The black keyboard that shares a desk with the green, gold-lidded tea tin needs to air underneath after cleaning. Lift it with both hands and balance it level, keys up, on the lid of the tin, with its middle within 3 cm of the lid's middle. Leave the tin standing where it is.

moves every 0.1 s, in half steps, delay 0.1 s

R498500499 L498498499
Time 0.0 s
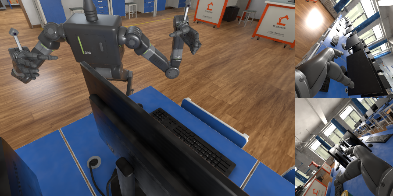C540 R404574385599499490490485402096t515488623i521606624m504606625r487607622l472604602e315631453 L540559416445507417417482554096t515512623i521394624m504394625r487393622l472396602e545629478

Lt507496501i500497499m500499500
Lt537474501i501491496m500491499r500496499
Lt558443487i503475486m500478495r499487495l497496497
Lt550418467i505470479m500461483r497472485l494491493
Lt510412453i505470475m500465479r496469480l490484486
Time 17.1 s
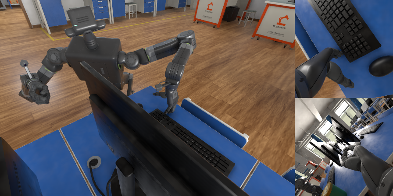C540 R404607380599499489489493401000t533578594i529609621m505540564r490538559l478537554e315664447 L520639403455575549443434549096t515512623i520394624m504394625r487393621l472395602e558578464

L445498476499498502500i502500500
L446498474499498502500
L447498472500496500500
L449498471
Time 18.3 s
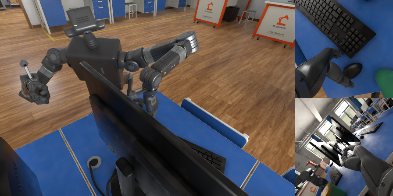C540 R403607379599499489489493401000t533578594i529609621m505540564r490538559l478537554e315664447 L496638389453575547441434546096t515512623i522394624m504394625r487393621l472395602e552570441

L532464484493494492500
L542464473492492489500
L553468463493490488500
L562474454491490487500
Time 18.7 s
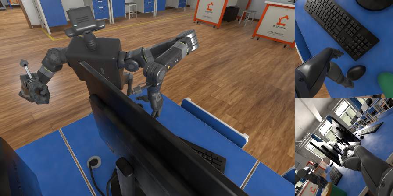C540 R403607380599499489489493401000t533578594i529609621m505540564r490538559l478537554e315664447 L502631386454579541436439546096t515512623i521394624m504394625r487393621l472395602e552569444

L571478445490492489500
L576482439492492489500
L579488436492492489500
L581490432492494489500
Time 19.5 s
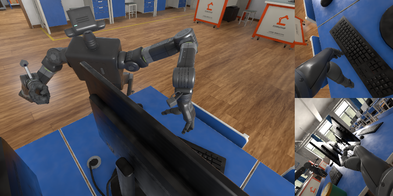C540 R403607380599499489489493401000t533578594i529609621m505540564r490538559l478537554e315664447 L537627356463590525422456543096t515512623i521394624m504394625r487393621l472395602e547566432

L581504432491494491500
L581508432492492489500
L580508434492492489500
L577510435490492489500
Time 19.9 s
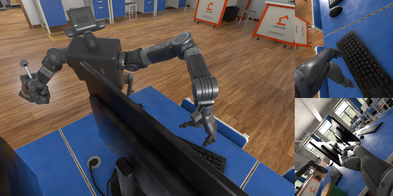C540 R404607380599499489489493401000t533578594i529609621m505540564r490538559l478537554e315664447 L553628343467592520418462542096t515512623i521394624m504394625r487393621l472395602e543568423

L569512444490492489500
L557512454491494491500
L541510466
L526510479
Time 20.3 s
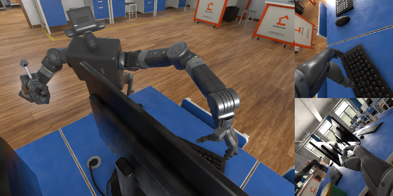C540 R404607379599499489489493401000t533578594i529609621m505540564r490538559l478537554e315664447 L570631329473595513413470539096t515512623i521394624m504394625r487393621l472395602e537577408

L511506490499500497500
hold
hold
hold
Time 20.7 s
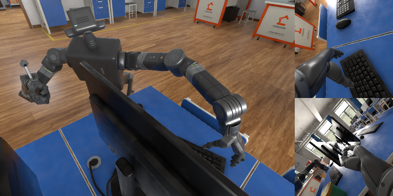C540 R404607379599499489489493401000t533578594i529609621m505540564r490538559l478537554e314664447 L572633326474596513413471539096t515512623i521394624m504394625r487393621l472395602e535579405

hold
hold
L498494504
hold
hold
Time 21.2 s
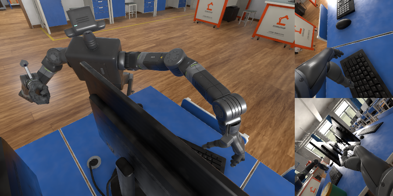C540 R403607380599499489489493401000t533578594i529609621m505540564r490538559l478537554e314664447 L572632327474596512413471539096t515512623i521394624m504394625r487393621l472395602e536579405

L496496503
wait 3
R499498502
R502496501502498496500
R506492496508494493500
R512490493514492489500
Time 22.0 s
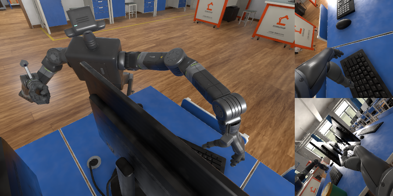C540 R404607379600498490490494401000t533578594i529609621m505540564r490538559l478537554e315664445 L572632327474596512413471539096t515512623i521394624m504394625r487393621l472395602e536578406

R518486491518490484500e511496468
R523482489523486480500e512492461
R530478488531482477500e516490452 L498496504
R538474485535478477500e523488442
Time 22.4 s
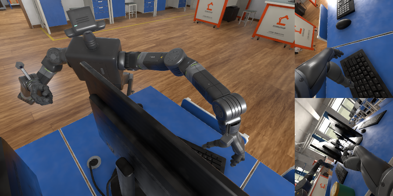C540 R409603377599486498500510400000t533578594i529609621m505540564r490538559l478537554e318663437 L572632326474596512413471539096t515512623i521394624m504394625r487393621l472395602e536578406

R545472484540476477500e527482435
R553470486544474477500e529476430
R562466490550472479500e533468425
R570464493554468484500e537458422
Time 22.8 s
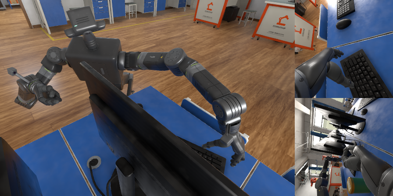C540 R418598374595469508519534408000t533578594i529609621m505540564r490538559l478537554e322660426 L572632327474596512413471539096t515512623i521394624m504394625r487393621l472395602e536578406

R577466497557468487500e540448421
R583470502561468493500e542440420
R590472507562470501500e544428421
R593474513563472508500e547416425
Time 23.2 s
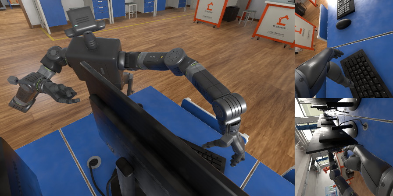C540 R434591373588455513543564437000t533578594i529609621m505540564r490538559l478537554e331650409 L572633327474596512413471539096t515512623i521394624m504394625r487393621l472395602e536578406

R595480519564476515500e550408433
R592488522563480521500e550404442
R588494524562486527500e553398450
R582504524560492533500e553394459
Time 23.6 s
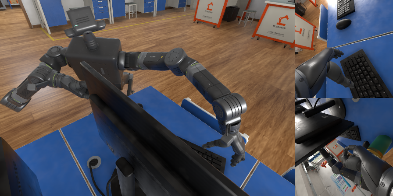C540 R455587375590457508544588482000t533578594i529609621m505540564r490538559l478537554e341631395 L572632327474596512413471539096t515512623i521394624m504394625r487393621l472395602e536578406

R575508525556500536500e552392469
R565514522553506538500e552392480
R556516518548512538500e551394491
R545516513544518539500e549398499
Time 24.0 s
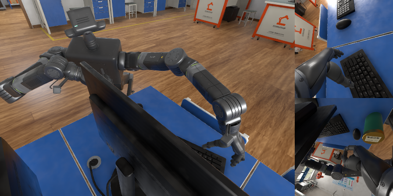C540 R474591379598483493518594527000t533578594i529609621m505540564r490538559l478537554e354602387 L572632327474596512413471539096t515512623i521394624m504394625r487393621l472395602e536578406

R536516508538522536500e546406506
R527516504532526535500e545414513
R520512501527528531500e542420518
R514510498525528527500e537432520
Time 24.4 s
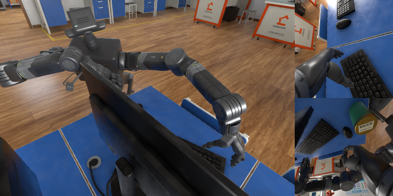C540 R482596379596513475501586551000t533578594i529609621m505540564r490538559l478537554e363582390 L572632326474596512413471539096t515512623i521394624m504394625r487393621l472395602e536578406

R507506494520526523500e537438520
R503504495515524520500e528452520
R503500495512522517500
R502498496510520511500e521468517
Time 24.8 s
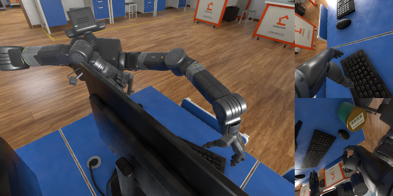C540 R483598377586533461499578563000t533578594i529609621m505540564r490538559l478537554e370571394 L572633326474596512413471539096t515512623i521394624m504394625r487393621l472395602e536578406

R499498497506514507500
R497496501502508505500
R497498501501504503500
hold
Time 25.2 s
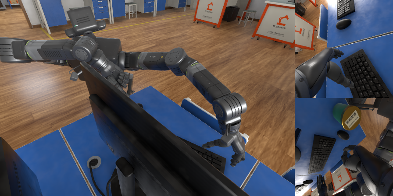C540 R483599376580539455501575566000t533578594i529609621m505540564r490538559l478537554e371568396 L572632327474596512413471539096t515512623i521394624m504394625r487393621l472395602e536578406

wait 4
R496496503
R496496505
hold
hold
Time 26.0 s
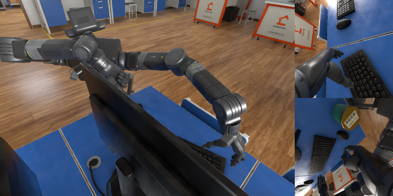C540 R483598376580539455501575566000t533578594i529609621m505540564r490538559l478537554e371567396 L572632327474596512413471539096t515512623i521394624m504394625r487393621l472395602e536578406

hold
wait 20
R498512495 L495498497497500501500
R498528486 L494502490496500500500
R498548477 L493506483496502500500
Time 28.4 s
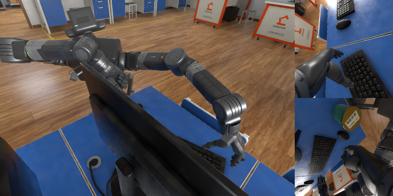C540 R483600375580539455501575566000t533578594i529609621m505540564r490538559l478537554e371568396 L572633326473596511413471540096t515512623i521394624m504394625r487393621l472395602e536578406

R499560471 L492508480493502501500
R499570471 L493510483491502500500
R498572472 L493512488491502500500
R497566479 L494514490493502501500
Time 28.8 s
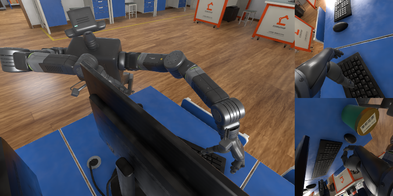C540 R483614369580539455501575567000t533578594i529609621m505540564r490538559l478537554e371575392 L570635321473596507414473543096t515512623i521394624m504394625r487393621l472395602e535580404

R497560483 L494514493493502501500
R497554488 L494514495496502500500
R499548493e506542487 L495512497
R497540496e503542488 L496512500
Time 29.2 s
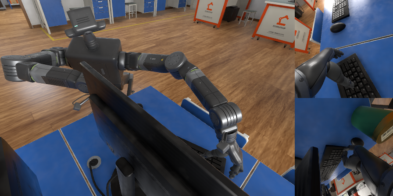C540 R483628365580539455501575566000t533578594i529609621m505540564r490538559l478537554e371585389 L570639319473596504414474545096t515512623i521394624m504394625r487393621l472395602e536582404

R498534499 L496512503
R500524500 L498512504
R502520501e507526494 L496514505
R505512498e509530495 L490510506
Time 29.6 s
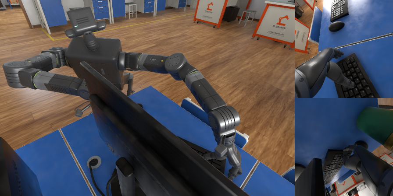C540 R483635364580539455501575566000t533578594i529609621m505540564r490538559l478537554e371590387 L569643319473596504414474545096t515512623i521394624m504394625r487393621l472395602e536583404

R509504495e515526496 L487504509
R508496497 L483498512
R508496497 L482498514
R509494495 L481496511
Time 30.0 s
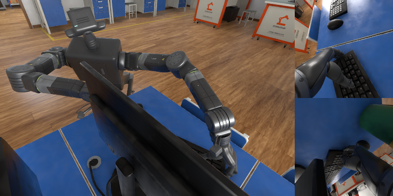C540 R485636363580540455501575567000t533578594i529611621m505540564r490538559l478537554e374593387 L567644320473596504414474545096t515512623i521393624m504392625r487392621l472395602e538581407

R509494495 L482496509
Ri499498501 L485496508m500504501r500503501
Ri498497502 Li500506502m500506501r500505502
R504498500i498497502 Li500507503m500508502r500506502
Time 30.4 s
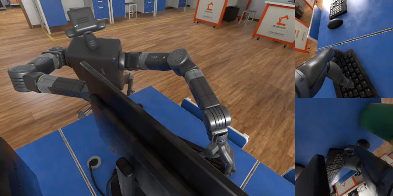C540 R486635362580541456499574567000t533578594i530615619m505540564r490538559l478537554e375593387 L566644321473596503414475545096t515513623i521389622m504388624r487389620l472395602e539579408

Ri498495502 Li500508503m500509502r500507502
Ri498494503 Li500509503m500510502r500508502
Ri498493503 Li500509503m500510502r500508503
Li499509503m500510502r500508503
Ri498491504 Li499509503m500510502r500509503
Ri498490504 Li499509503m500511502r500509502
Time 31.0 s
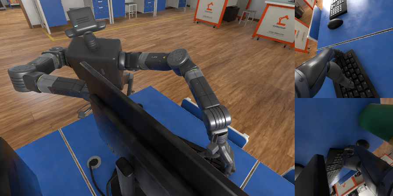C540 R485635363580542456499574567000t533578594i529615619m505540564r490538559l478537554e375593387 L566644321474596503414475545096t515512623i521392623m504391625r488391621l472395602e539579408

Li500510503
Ri498489505 Lm499511502r500509502
Ri498488505
Ri498487505
Ri498485505 Li499509502m500511501
hold
Ri497485505 Li499510503
Ri497484505 Li500511503m500511501r500508502
Li500513503
Ri497484505
Li499514503
Ri497483505 Li499515504
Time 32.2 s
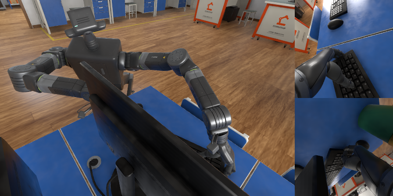C540 R485636363579542457498573568000t533578594i529613620m505540564r490538559l478537554e375593387 L566644321474596503414475545096t515512623i521395624m504394625r487394622l472395602e539579408

hold
Ri497482505 Li499514503
Ri497481505 Li499513503
Ri496481505
R508492493i496481505 L487496505r501506501
R511486492i496481505 L487490505
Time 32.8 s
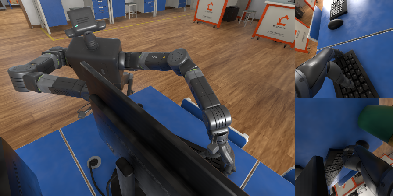C540 R485636363579543457498573568000t533578594i530612620m505540564r490538559l478537554e375593387 L566644321474596503414475545096t515512623i521396624m504394625r487394622l472395602e539579408

R511474492i496480505 L487482505
R512460493 L487470505
R512450493i494479506 L487460505m500509501
R512444494 L484452506r500505501
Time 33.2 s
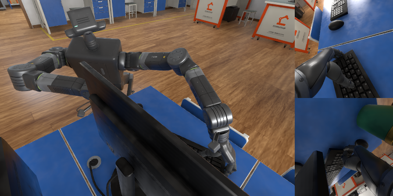C540 R485632363579543457497573568000t533578594i531613620m505540564r490538559l478537554e375591387 L566641321474596503414475545096t515512623i521396624m504394625r488394622l472395602e539578409

R510442494 L484450506
R508450493i493477506 L484454506i500513503
R508462493 L484466506
R509478495i493476507
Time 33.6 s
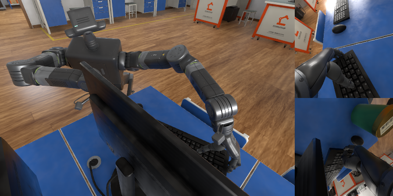C540 R485623363579543457497574568000t533578594i530614620m505540564r490538559l478537554e376587388 L566632321474596503414475545096t515512623i521395624m504394625r488394621l472395602e537576409

Ri494475507
R510492494 Lr500505502
Ri494473507 L485496504
hold
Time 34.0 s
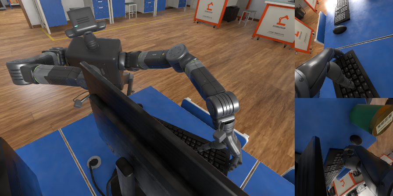C540 R485621363579543457497573568000t533578594i529613620m505540564r490538559l478537554e376586389 L566630321474596503414475545096t515512623i521395624m504394625r488393621l472395602e537575409

Ri494473506 Li499514503
hold
Ri494473506
Ri494473505 Lr500506501
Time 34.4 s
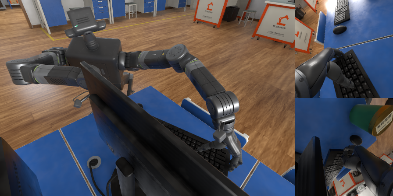C540 R485621363579543457497573568000t533578594i529611621m505540564r490538559l478537554e376586389 L566630321474596503414475545096t515512623i521394624m504393625r488393622l472395602e537575409

hold
hold
Li499515504
Lm499511502
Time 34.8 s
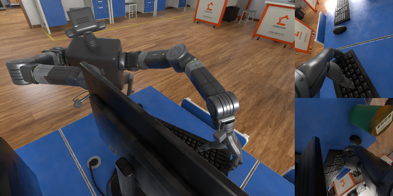C540 R485621363579543457497573568000t533578594i529609621m505540564r490538559l478537554e376586389 L566630321474597503414475545096t515512623i521394624m504393625r488393621l472395602e537575409

hold
Ri494476505
Lm500512502r500507502
hold
Ri494476505 Lm500513501
hold
Ri495476505
Lr501507502
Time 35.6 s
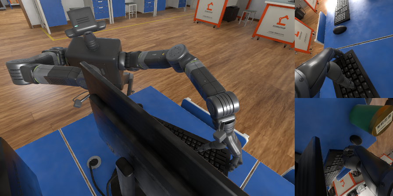C540 R485621363579543457497573568000t533578594i528610621m505540564r490538559l478537554e376586389 L566630321474597503414475545096t515513623i521394624m504393625r488393622l472395602e537575409

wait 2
Lm500513501
hold
R511482492 L482488505r500507502
R510470494 L481474507
R506454496i495476506 L479458508
R504442497e503474508 L475446510i500514503r500507501
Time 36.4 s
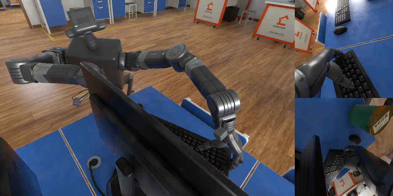C540 R485617363579543457497573568000t533578594i529610621m505540564r490538559l478537554e376584389 L566626322474596503414475545096t515513623i521395624m504393625r487393622l472395602e536574409

R496430498495502491500e498456514 L471432515501498503500
R488420503i494476506 L464422520503498504500
R473418509496500489500 L452422530503498504500i499514503
R459424516496498489500e463484502 L441424540502496505500
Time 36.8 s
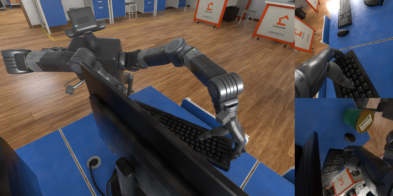C540 R480602366580543459496573568000t533578594i529611621m505540564r490538559l478537554e372575392 L562612325474596503413475543096t515512623i521395624m504394625r487394621l472395602e535567413

R446434521495498491500e447490504 L430432549504494506500i499515504m500513502e495454544
R436446527495498491500 L422444556504494506500e497454547
R430460531497498492500i495476505 L417458562504494506500i500513503
R425470531497496492500 L414468565503494508500m500512501
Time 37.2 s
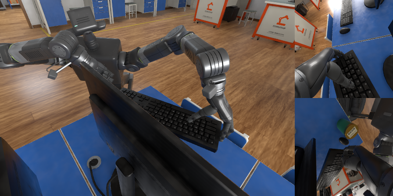C540 R467593371582543461493574567000t533578594i529611621m505540564r490538559l478537554e362573394 L551601334472596502412473540096t515512623i521396625m504394626r487394621l472395602e535559421

R425480533497494492500 L414478565503492508500r500505502
R425486533497496492500i495476504 L411484566506492507500i499513503
R424490535497496492500 L412488569506494507500
R424494535497494492500i495478504 L412492569503494508500m500511501r500505501
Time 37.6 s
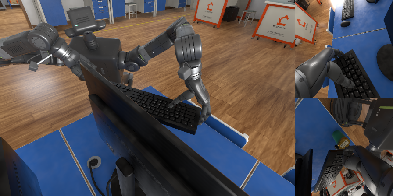C540 R449590380584543466490574567000t533578594i528608622m505540564r490538559l478537554e345573397 L535598347469595502411470534096t515512623i521396624m504394625r487394622l472395602e537554433

R426500534497494492500 L413496567503492508500
R426502534497496492500 L413500567503492508500
R426504534497496492500 L413502567505494509500r500504501
R428506534499494493500i496481503e429528537 L413506567505494509500
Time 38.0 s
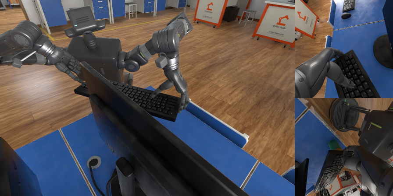C540 R429591389586542471486574566000t533578594i528606622m505540564r490538559l478537554e325580405 L518598362465594500410467528096t515512623i521396624m504394625r487394622l472395602e539551444

R431510534499494493500 L414508565503494508500
R432514532499496493500 L416512564503494508500m500511501
R440516529499496493500i496483504 L423516559503494508500e498496513
R450518525499496493500 L431518551504494506500e505504503
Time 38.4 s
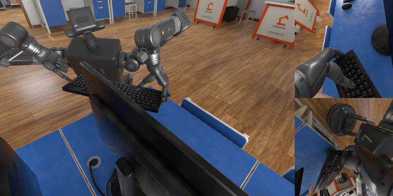C540 R413594397588542477482574565000t533578594i529607622m505540564r490538559l478537554e311586414 L503601375463593499410464523096t515512623i521396624m504394625r487394622l472395602e538549450

R464520520 L445520540502496505500r500503501
R475522515497500492500 L459522531502498505500
R489520508 L472522522
R501518503 L481520511m500510501
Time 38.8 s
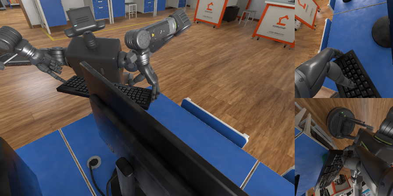C540 R405599401588542478481574565000t533578594i529609621m505540564r490538559l478537554e305591419 L496606381462593499409463521096t515512623i521396624m504394625r487394622l472395602e539550450

R509516500i495482505 L488516506
R512514499 L489514504
R512510499i495482505 L489512504
R510506498 L489510504
